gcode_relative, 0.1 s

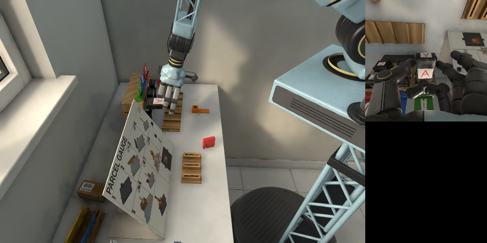R 597 302 185, 11 24 -97, -72 68 8, 49, tips 0 -38 177, 30 67 179, 0 34 181, -30 -25 119. Base. Camera -110 814 840, 57 -48 -67, -65 -76 0

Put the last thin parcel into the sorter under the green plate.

G91 G1 X3.3 Y4.0 Z-0.2 A0.0 B0.0 C0.0 S34.0
